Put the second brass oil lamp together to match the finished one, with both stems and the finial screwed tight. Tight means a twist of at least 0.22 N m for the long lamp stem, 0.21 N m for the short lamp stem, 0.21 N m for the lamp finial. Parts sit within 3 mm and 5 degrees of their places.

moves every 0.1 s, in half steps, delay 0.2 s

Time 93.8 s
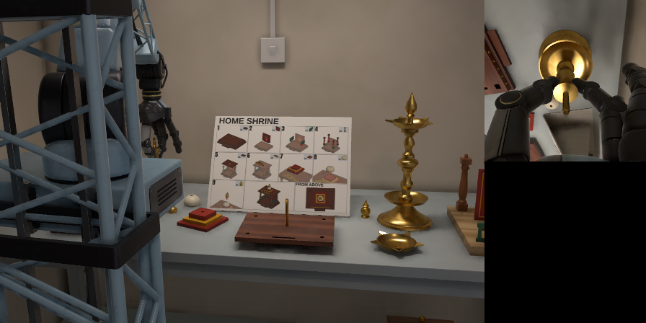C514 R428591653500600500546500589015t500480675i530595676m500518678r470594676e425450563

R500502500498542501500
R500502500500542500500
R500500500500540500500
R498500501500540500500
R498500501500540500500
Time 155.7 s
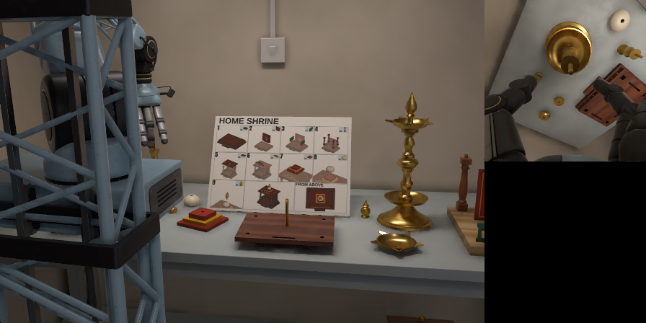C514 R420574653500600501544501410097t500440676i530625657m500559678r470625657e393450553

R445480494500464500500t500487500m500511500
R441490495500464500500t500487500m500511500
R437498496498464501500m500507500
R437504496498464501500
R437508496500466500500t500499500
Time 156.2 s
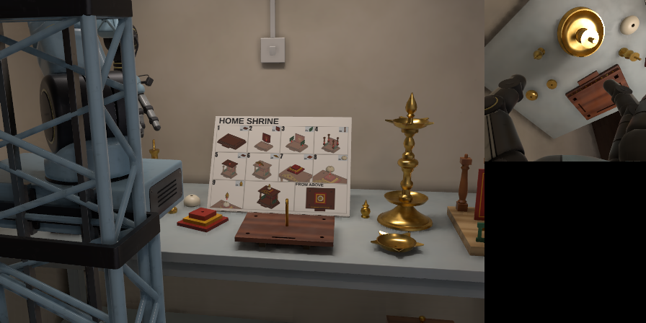C514 R406568651500600500571500429132t500421676i530625657m500577678r470625657e390447549

R430510496500466500500e476506492
R426508496500464500500
R425510494501464502500
R428514492501464502500
R428516492500464500500
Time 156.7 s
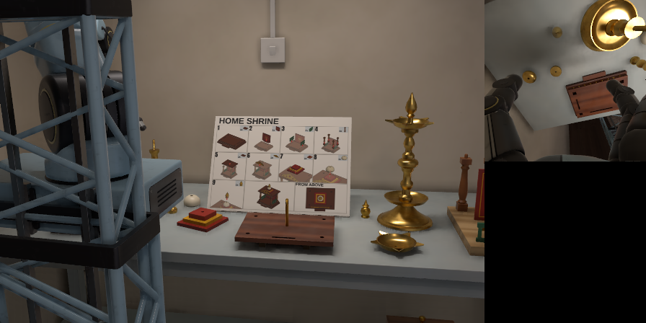C514 R388570650500600500590499456136t500419676i530625657m500578678r470625657e385448547

R429518494500464500500
R432526495500466500500
R439536495501466502500
R440554497501464502500
R445572497500464500500
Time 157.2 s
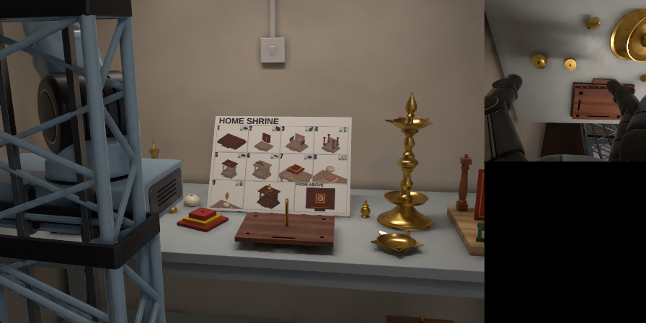C514 R369576648501600500599499486136t500419676i530625657m500578678r470625657e380452547

R451584496500468500500
R456588493501470502500
R463584490501474502500
R468576490501478502500
R471560492501484502500
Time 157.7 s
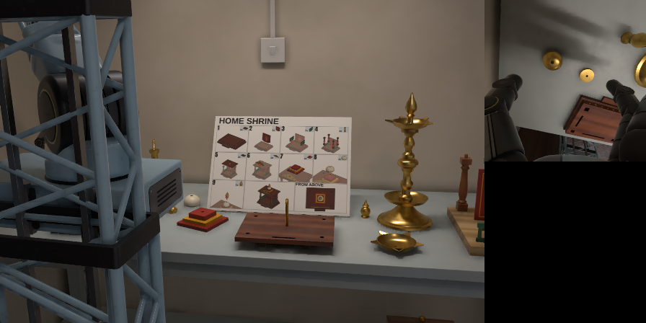C514 R356596647500600500599500517136t500419676i530625657m500578678r470625657e375463553

R479544498501488502500
R487522500
R496508500500498500500
hold
hold
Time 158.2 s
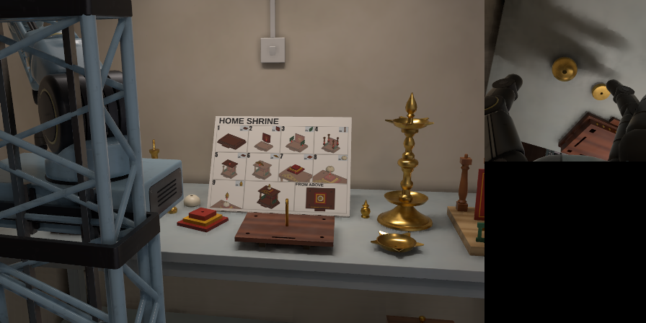C514 R350608646500600500596500528136t500419676i530625657m500578678r470625657e373469556

hold
Rt500499500i500495504m500502500r500495504
Rt500495501i500484512m500506501r500485512
Rt500492501i500474518m500508501r500475517
Rt500491500i500472516m500508500r500474516
Rt500494499i500480510m500506499r500480510
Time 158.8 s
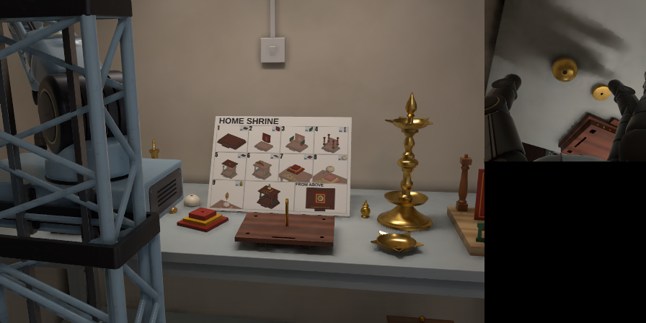C514 R350608646500600500596500528148t500414677i530610668m500585679r470611668e373469556

hold
hold
hold
R500502500t500502500i500497500m500498500r500497500
R500506500t500505500i500494500m500494500r500494500
R500512500t500508500i500491500m500491500r500492500
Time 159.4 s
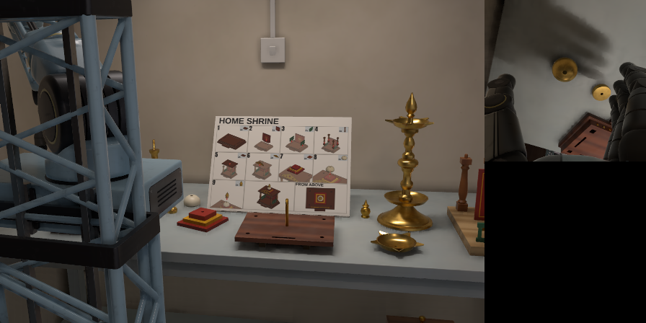C514 R350608646500600500596500528152t500408676i530591678m500590678r470591678e373469556

R500514500t500510500i500490500m500490500r500491500
R499518503t500510500i500490500m500490500r500490500
R499520503t500509500i500490500m500490500r500490500
R501522502t500507500i500490500m500490500r500490500
R503522501t500506499i500490500m500490500r500490500
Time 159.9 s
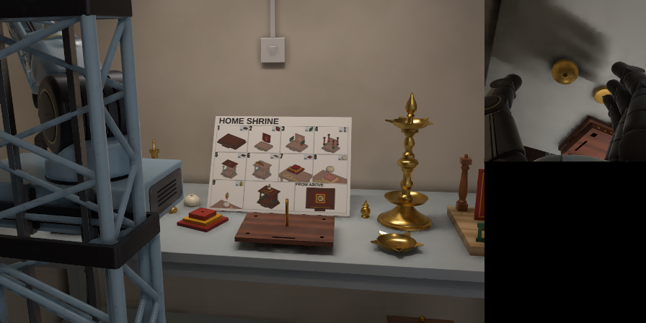C514 R350611646500600499596500528131t500421676i530576678m500575678r470576678e373472558

R503518501t500506499i500489500m500489500r500489500
R502516499t500507499i500489500m500489500r500489500
R500516500t500508500i500489500m500489500r500489500
R501518497t500509500i500489500m500489500r500489500
R501518497t500510500i500495500m500495500r500495500
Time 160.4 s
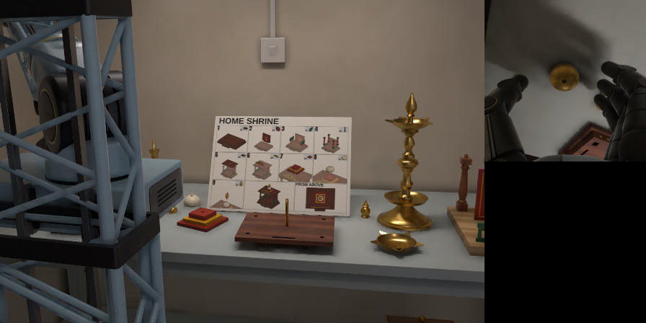C514 R350616646500600499596500528105t500431676i530559678m500559678r470560678e372475559

R501514497t500510500i500495500m500495500r500495500
R500510500t500510500r500496500
R499508503t500499500i500499500m500499500r500499500
Rt500506500i500495500m500495500r500495500
R500502500t500501500i500499500m500499500r500499500
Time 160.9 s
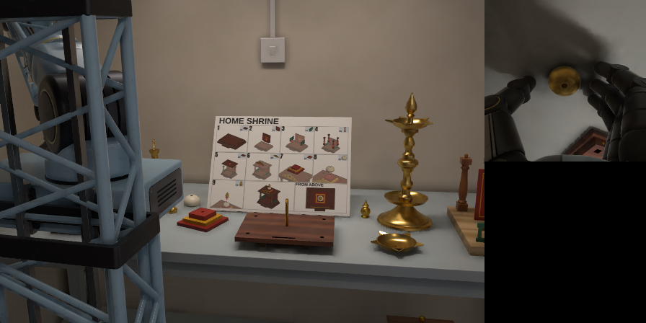C514 R350620646500600499596500528083t500443676i530550678m500550678r470550678e372477560

Rt500505500r500499500
Ri500499500m500499500r500499500
Rt500512499i500494499m500494499r500494499
Rt500501500i500501500m500501500r500501500
Rt500502500i500501500m500501500r500501500
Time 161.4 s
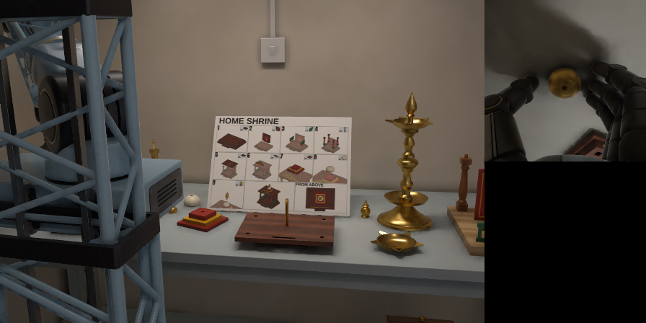C514 R350621646500600500596500528078t500447676i530548678m500548678r470548678e372478560

Rt500503500i500498500m500498500r500498500
Rt500505500i500495500m500495500r500495500
Rt500505500m500495500r500495500
Rt500505500i500495500m500495500r500495500
Rt500505500i500495500m500495500r500495500
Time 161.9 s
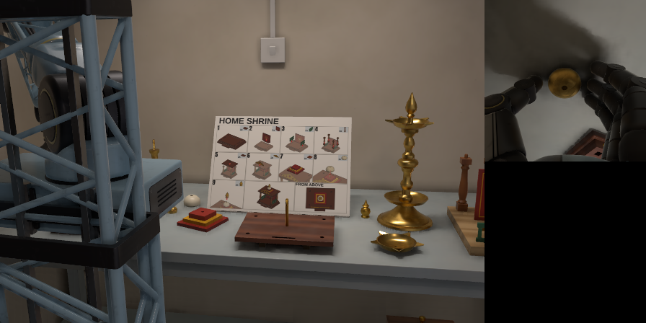C514 R350621646500600500596500528067t500453676i530544678m500544678r470544678e372478560

Rt500505500i500495500m500495500r500495500
Rt500505500i500495500m500495500r500495500
Rt500505500i500495500m500495500r500495500
Rt500505500i500495500m500495500r500495500
Rt500500499i500495500m500495500r500495500
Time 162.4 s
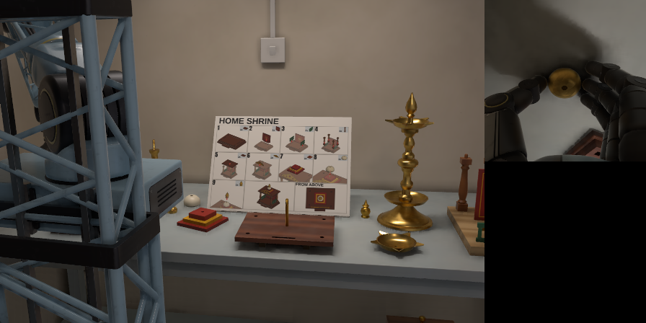C514 R350621646500600500596500528054t500460676i530537678m500537678r470537678e372478560

Rt500499500i500495500m500500499r500495500
Ri500496500r500495500
Ri500496500r500495500
Ri500496500r500495500
Ri500496500m500501501r500495500
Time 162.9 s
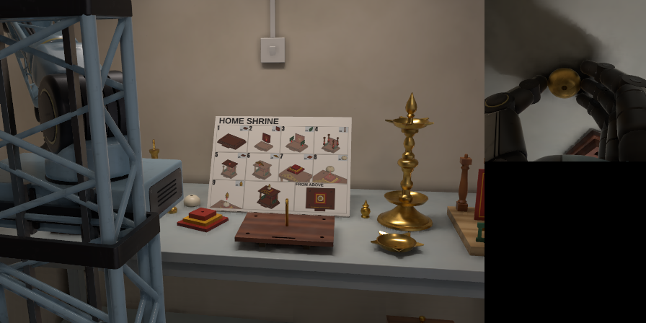C514 R350621646500600500596500528053t500460676i530530678m500536678r470530678e372478560

Ri500496500r500495500
Ri500496500r500495500
Ri500496500r500495500
Ri500496500r500495500
Ri500496500r500495500
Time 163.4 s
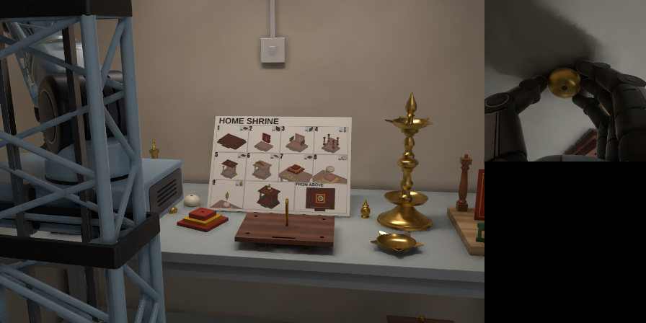C514 R350621646500600500596500528054t500460676i530524678m500537678r470522678e372478560

Ri500496501r500500499
Ri500496501r500501500
Ri500495500
Ri500494500
Ri500493500
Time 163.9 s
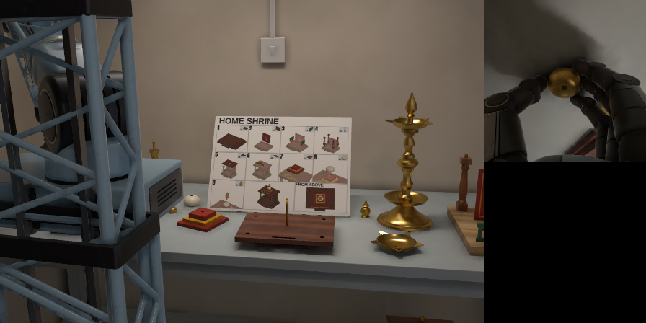C514 R350621646500600500596500528054t500460676i530519679m500537678r470521678e372478560

hold
Ri500492499
Rt500501500i500495499m500499500r500499500
Rt500508498i500494497m500495499r500495498
Rt500515496i500492496m500492498r500492497
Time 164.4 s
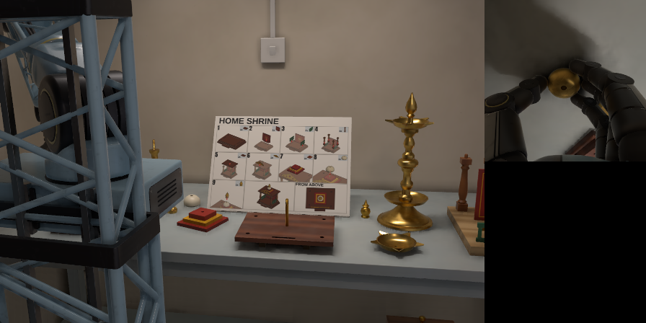C514 R350621647500600500596500528055t500459676i530513679m500537678r470521678e372477560

Rt500519495i500490495m500491498r500490497
hold
Rt500512497i500493497m500495499r500494498
Rt500512498
Ri500493498
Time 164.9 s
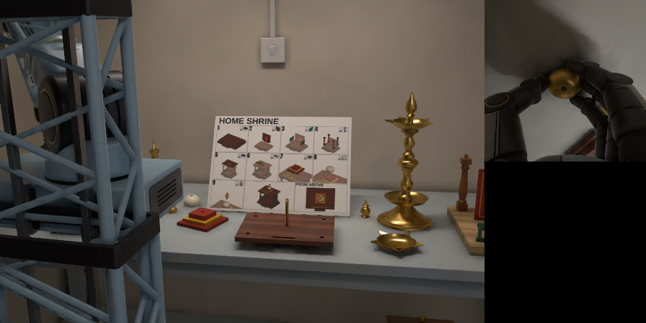C514 R350621646500600500596500528049t500462675i530511678m500534678r470519678e372478560

R503496501
R502492499
R500484500
R500478500t500514497i500492497m500494499r500493498
R500474500t500516496i500491496m500493498
R502472499t500518496m500492499r500491498
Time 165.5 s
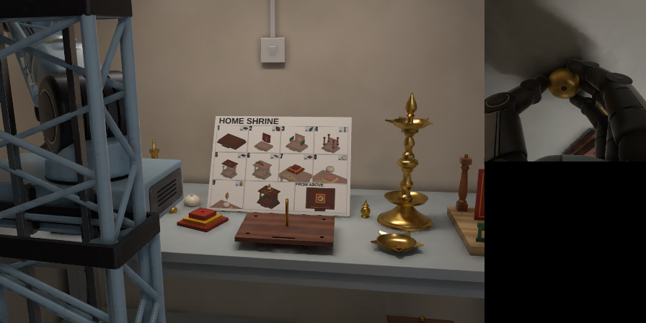C514 R350619646500600500596500528049t500462676i530511679m500534678r470519678e372476560

R501480497m500492498r500491497
hold
R502498499t500517496
hold
hold
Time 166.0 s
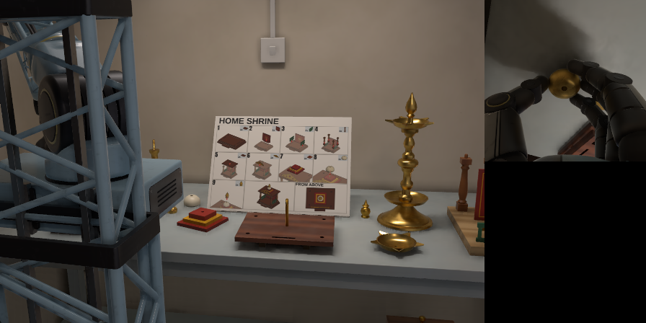C514 R350615646500600500596500528048t500462676i530511678m500534678r470519678e373474559

hold
R503476501500494500500
R507452501500486500500
R519424502500476500500e520450483
R529412499500470500500
R532408501500466500500
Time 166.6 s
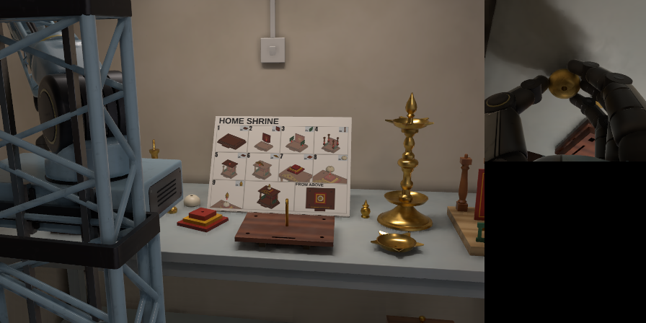C514 R351609646500600500594500534048t500462676i530511678m500534678r470519678e375468557

R534412500500466500500
R539420505500466500500
R547422507498466501500
R555424506497464499500
R560424507499464498500
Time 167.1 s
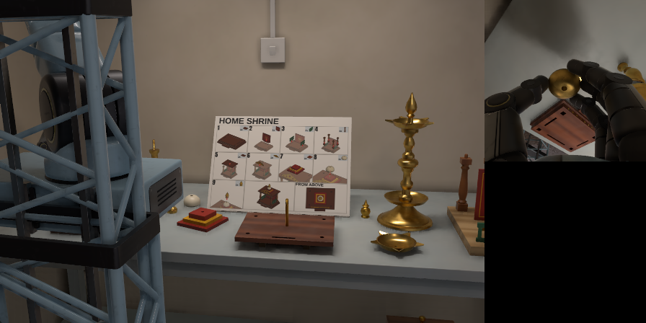C514 R360588647500600500579500561048t500462676i530511678m500534678r470519678e386454553

R563428504500466500500
R564432503498466501500
R566438502498466501500
R566444502500466500500
R568450501500466500500
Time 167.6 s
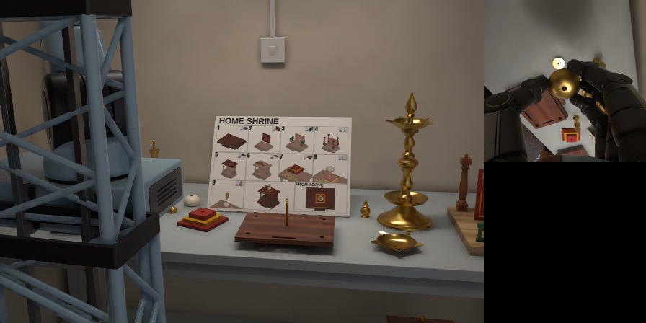C514 R376570648500600500556500583048t500462676i530511678m500534678r470519678e399443549

R572456504499466498500
R573468507499466498500
R571476511498466501500
R572482508498466501500
R571486506500466500500
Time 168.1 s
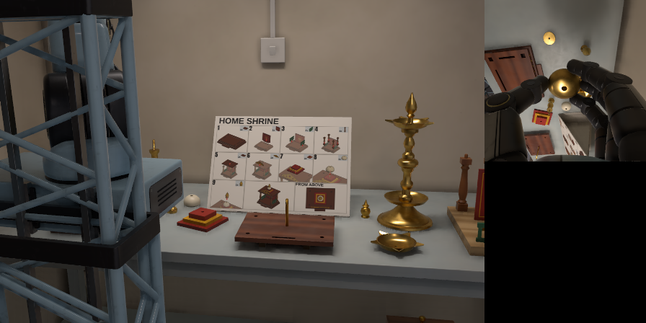C514 R394559649500600500528500596048t500462676i530511678m500534678r470519678e412437548

R567488504500466500500
R567490504500464500500
R571492506500466500500
R569494507500466500500
R563494508500468500500
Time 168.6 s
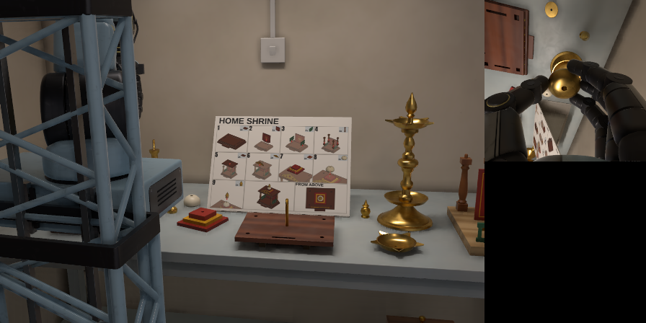C514 R412556651500600500496500600048t500462676i530511678m500534678r470519678e424435548

R553498506500472500500
R540498504500478500500
R530498502499484498500
R516496501
hold
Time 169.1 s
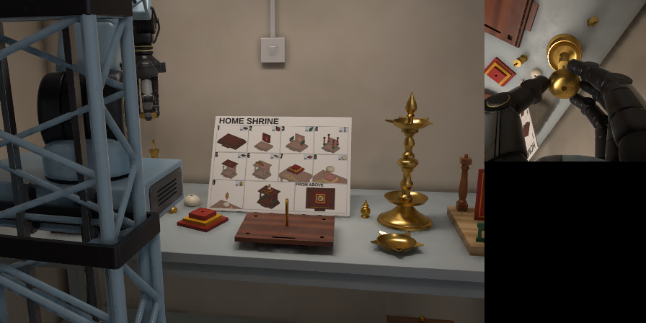C514 R426556653500600500471500596048t500462676i530511678m500534678r470519678e431436550

hold
hold
R500510500e492504502
R498524501i500492497m500491498
R498540501
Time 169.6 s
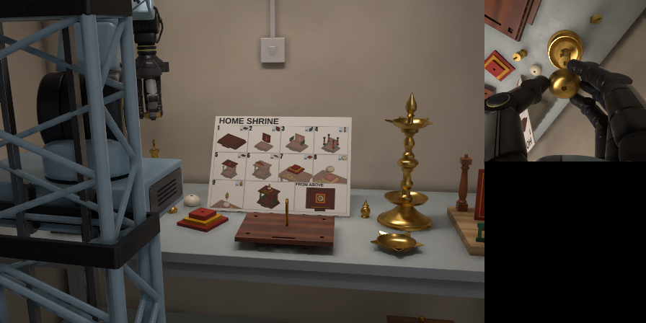C514 R428557653500600500470501595048t500462676i530511678m500534678r470519678e431436550

R499546503
R499548498
R498544496
R498532496
R500520500
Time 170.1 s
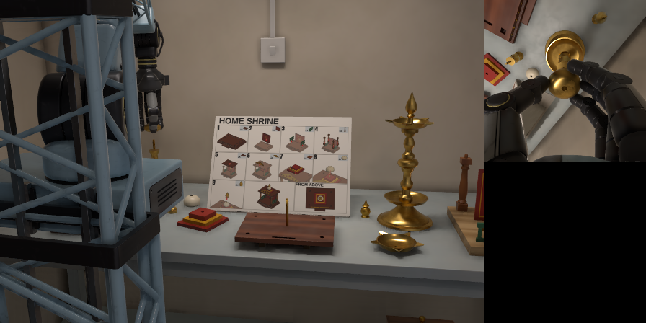C514 R427569653501600499470501595048t500462676i530511678m500534678r470519678e430440554

R500510500
hold
R502496499503498501500
hold
R502496499500500500500
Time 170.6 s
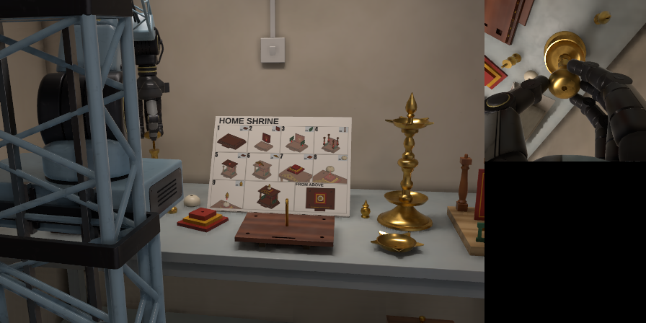C514 R427572653500600500469500595048t500462676i530511678m500534678r470519678e430441555

hold
hold
R501498497
hold
R502500499
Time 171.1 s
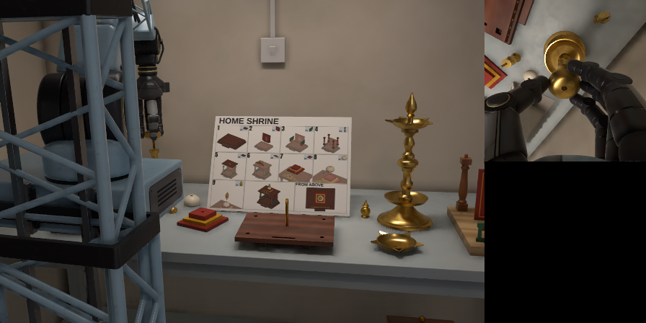C514 R427572653500600500469500595048t500462676i530511678m500534678r470519678e430441555

R502504499
R500506500
R500506500
hold
hold
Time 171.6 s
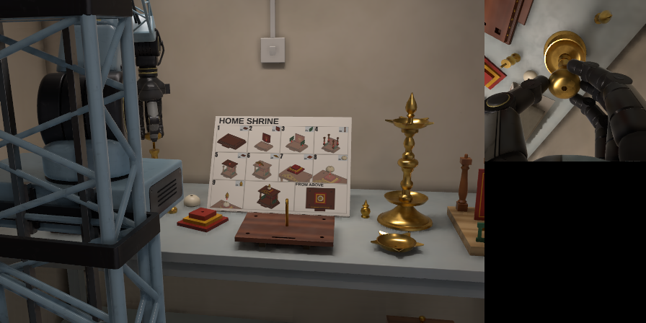C514 R427573653500600500469500595048t500462676i530511678m500534678r470519678e430442556

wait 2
R500502500
R499508498
R500512500
R502514499i500493498r500490497
R502516499
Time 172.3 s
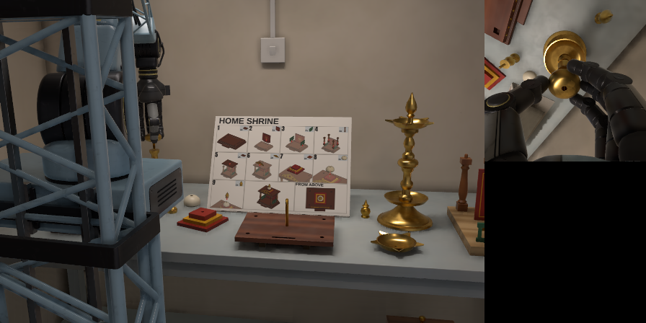C514 R427575653500600500469500595048t500462676i530511678m500534678r470519678e430443557

R502518499
R500514500
R500512500
R500508500
R500504500
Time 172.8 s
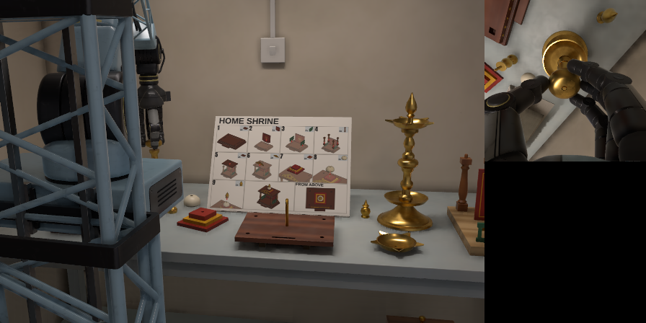C514 R427580653500600500469500595048t500462676i530511679m500534678r470519678e430445558

R500502500
R500500500
hold
hold
hold
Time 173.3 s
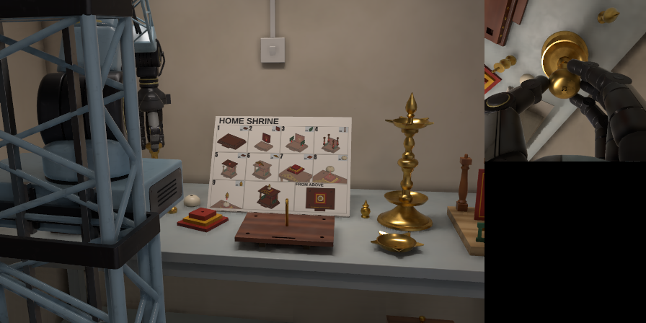C514 R427581653500600500469500595048t500462676i530511679m500534678r470519678e430445559

R501500502
R501502502
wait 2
R502502499t500513498i500499500m500494499r500496499
Rt500497504i500529507m500508503r500525506
Rt500472506i500575501m500530505r500562503
R501504502t500453502i500599483m500548502r500588487
Rt500452497i500573478m500541498r500580472
Rt500468494m500524496
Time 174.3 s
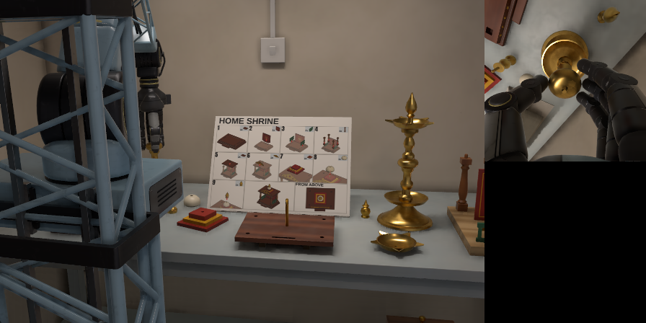C514 R428582653500600500469500595081t500448681i530560686m500553683r470560685e431446559

Ri500516489m500513496
Rt500493497i500512491
Ri500509493
R499488498t500501499i500506495m500497499
R499470498500498500500t500506500m500493500
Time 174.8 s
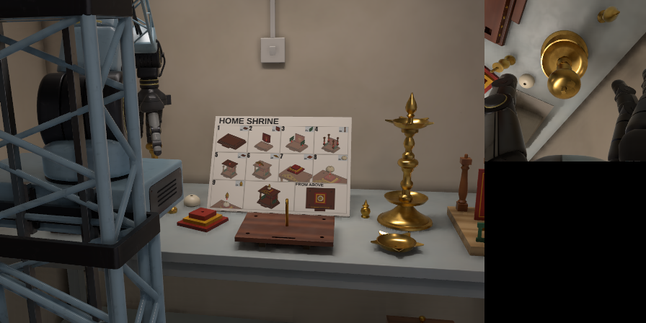C514 R428582653500600500469500595152t500409677i530621660m500589678r470624657e431446559

R500452496500492500500t500509500m500490500
R505442488500484500500t500510500m500490500
R511452478500478500500t500509499m500490500
R516472469500470500500t500508499m500490500
R517492464498466501500t500507499m500490499
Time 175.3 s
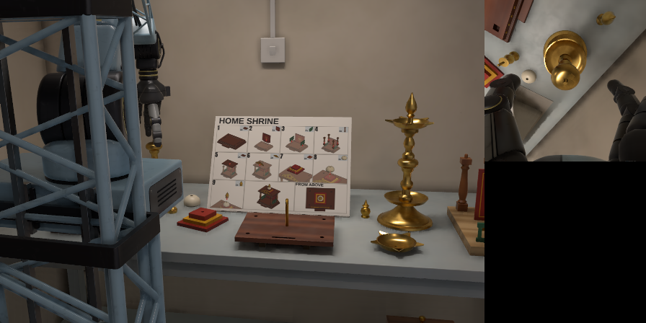C514 R428572652501600500462500592135t500419677i530625657m500577678r470624657e433439554

R517498464498466501500t500507500m500489500
R516500462500468500500t500507500m500489500
R517500460500466500500t500508500m500489500
R518502457500466500500t500508500m500489500
R519500459498466501500t500509500m500489500
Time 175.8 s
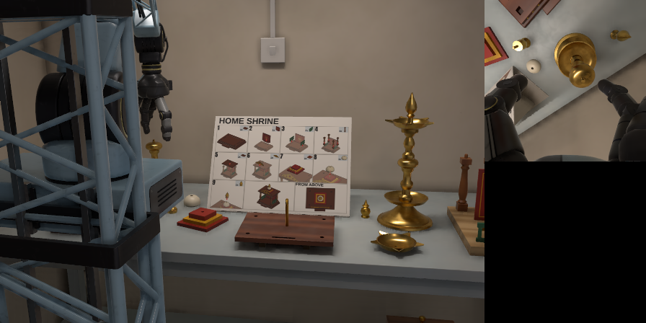C514 R433570642500600501436500577108t500429676i530625657m500560678r470624657e438434547

R517498460498466501500t500509500m500489500
R516498462500466500500t500509500m500488500
R517500464499468498500t500509500m500495500
R517506464499466498500t500509500m500495500
R518514466500466500500t500509500m500496500
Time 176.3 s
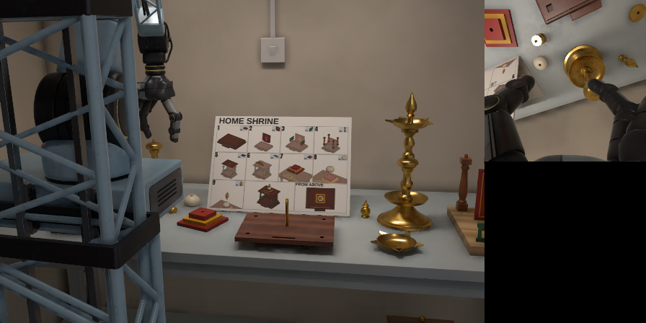C514 R437570632500600501415500553079t500441676i530625657m500544678r470624657e444429541

R518524466498466501500t500510500
R518532466498468501500t500511500m500498500
R517540467500466500500t500502499i500499501m500495499r500499501
R518548466500466500500t500507499i500495505m500487498r500495504
R519552468500466500500t500502500i500501500m500501500r500500499
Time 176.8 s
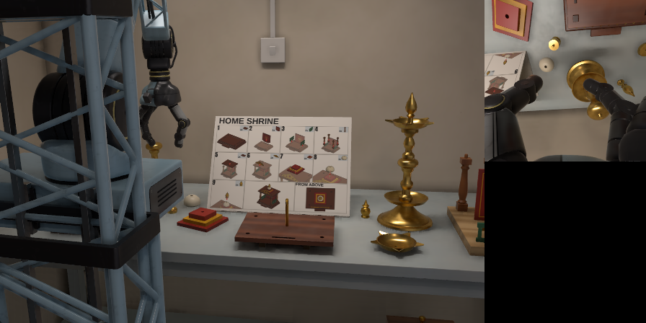C514 R442576623500600500403500525061t500455676i530625657m500539678r470625657e450428539

R517562471500466500500t500503500i500501499r500502499
R513572473500466500500
R507582478500468500500i500501499e513534538
R503588487500474500500i500503497
R498586492500478500500
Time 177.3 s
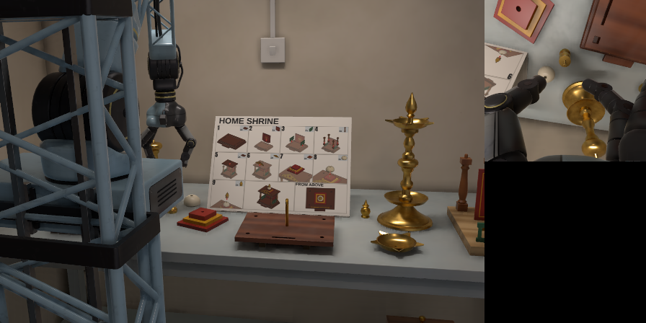C514 R446592615500600500400500494058t500458676i530622659m500539678r470625657e456434545

R499580494500482500500
R501566497502488499500
R501548497502492499500
R499528498
R502512499500498500500
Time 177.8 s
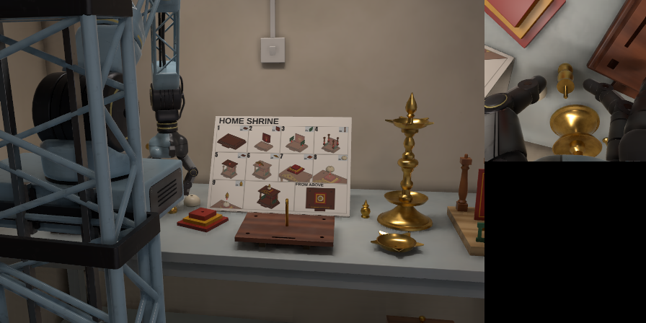C514 R446612614500600500403500478058t500458676i530622659m500539678r470625657e457444556

R500502500
hold
hold
R499500498t500503500i500503498m500497500
R497500499t500505500m500495500
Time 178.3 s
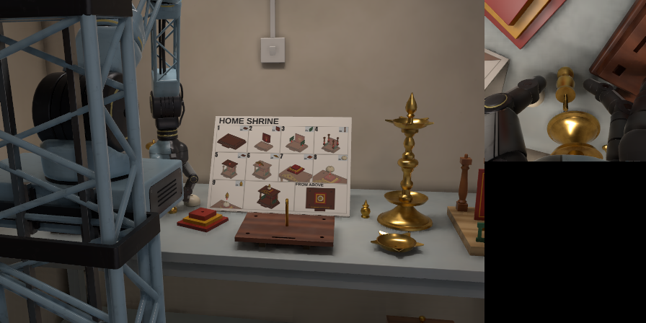C514 R446615614500600500403500476058t500458676i530622659m500539678r470625657e457445557

hold
Rt500505500m500495500
Rt500505500m500496500
Rt500505500m500496500
R499500498t500505500m500496500
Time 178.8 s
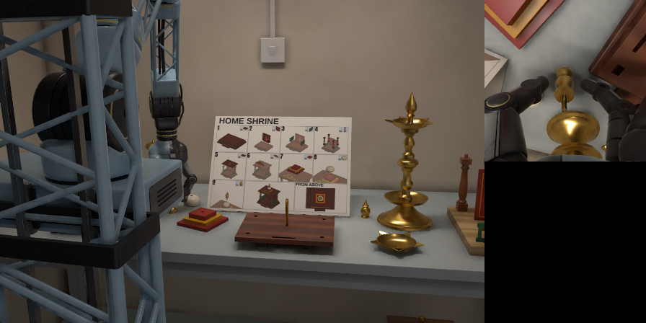C514 R446615614500600500403500476046t500464676i530624657m500533678r470625657e457445557

Rt500505500m500496500
Rt500505500m500496500
Rt500505500m500496500
Rt500505500m500496500
Rt500505500m500496500
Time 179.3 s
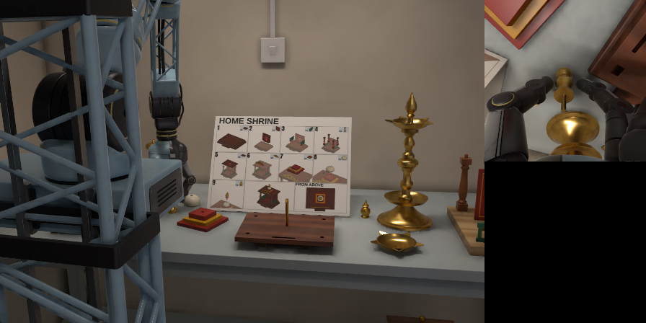C514 R446615614500600500403500476033t500471676i530625657m500527678r470625657e457445557

Rt500499500m500496500
Rt500499500m500496500
Rm500496500
Rt500502500m500499500
Rt500508498i500497503m500492497r500497503
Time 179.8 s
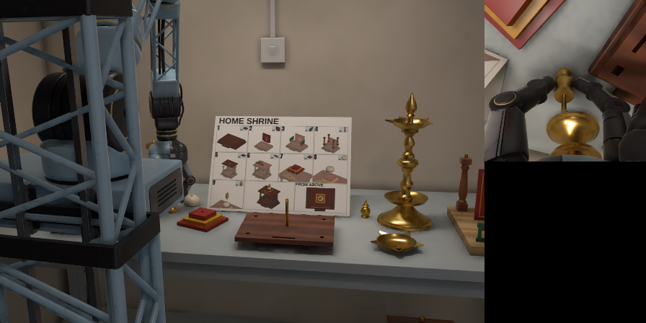C514 R446615614500600500403500476027t500471676i530625657m500522678r470625657e457445557

Rt500513496i500493506m500484494r500493506
Rt500516494i500493506m500478491r500493506
Ri500492506r500492506
Rt500515495i500492506m500478491r500492506
Ri500492506r500492506
Ri500492505r500492505
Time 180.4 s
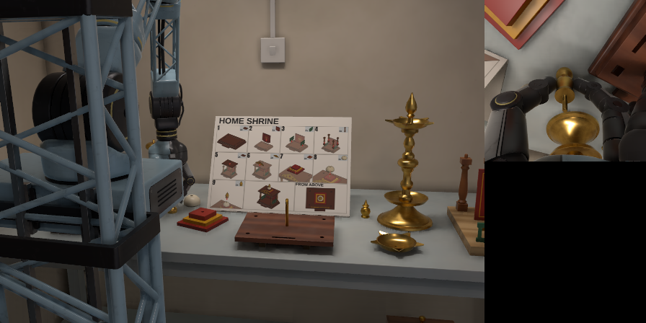C514 R446615614500600500403500476023t500475675i530616664m500521677r470616664e457445557

R502494499i500492505r500492505
R502490499i500492505m500477491r500492505
R500484500i500492505r500492505
R500480500
R500474500
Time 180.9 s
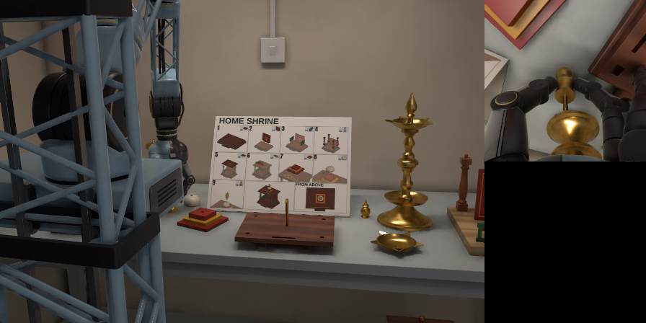C514 R446614613500600500403500476023t500475675i530604672m500521677r470604672e457445556

R501472497
R501480497
hold
hold
hold
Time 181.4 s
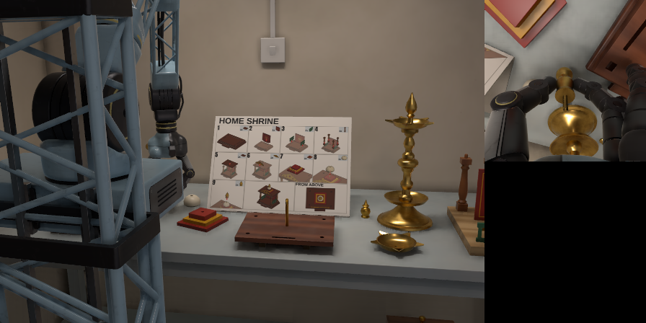C514 R446609613500600500403500476023t500475675i530599675m500521677r470599675e457441553

R498476501500492500500
R496452502500482500500
R498424505500474500500
R500410509500468500500
R498408517500464500500
